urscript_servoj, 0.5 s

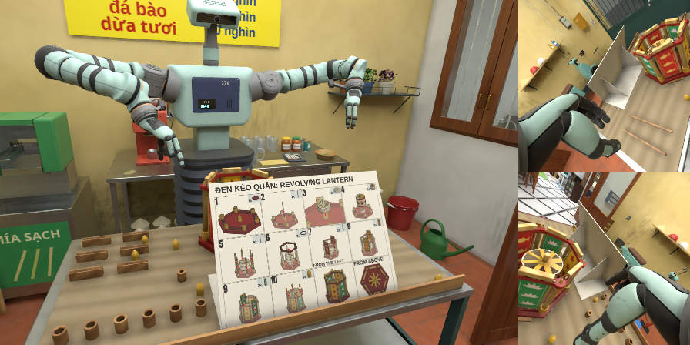R joints 77 85 -80 117 -111 44 -156, 459 -230 274, -1 15 -99, 91 41 5, 60, tips 13 -10 103, 13 89 104, 5 36 66. L joints 30 102 -24 114 123 -62 13, 409 366 338, 0 0 -100, -87 50 0, 29, tips 12 -19 104, 17 -60 106, 3 -60 105. Torso joints 447. Base. Camera 1237 -321 510, -87 38 -33, 39 92 3
servoj([1.3449, 1.4765, -1.3994, 2.0500, -1.9288, 0.7745, -2.7293]) # right
rq_move(64) # right
set_thumb([0.013, -0.010, 0.103]) # right
set_index([0.013, 0.089, 0.104]) # right
set_middle([0.005, 0.036, 0.066]) # right
servoj([0.5305, 1.7847, -0.4118, 1.9874, 2.1469, -1.0843, 0.2333]) # left
rq_move(163) # left
set_thumb([0.012, -0.019, 0.104]) # left
set_index([0.017, -0.060, 0.106]) # left
set_middle([0.003, -0.060, 0.105]) # left
set_torso([0.447])
set_base([0.000, 0.000, 0.0000])

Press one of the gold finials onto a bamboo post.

servoj([1.3067, 1.4808, -1.3310, 2.0561, -1.9330, 0.8122, -2.7481]) # right
rq_move(63) # right
set_thumb([0.013, -0.010, 0.104]) # right
set_index([0.014, 0.089, 0.105]) # right
set_middle([0.005, 0.037, 0.062]) # right
servoj([0.5205, 1.7888, -0.3901, 1.9844, 2.1572, -1.0922, 0.2324]) # left
set_thumb([0.012, -0.018, 0.104]) # left
set_torso([0.418])
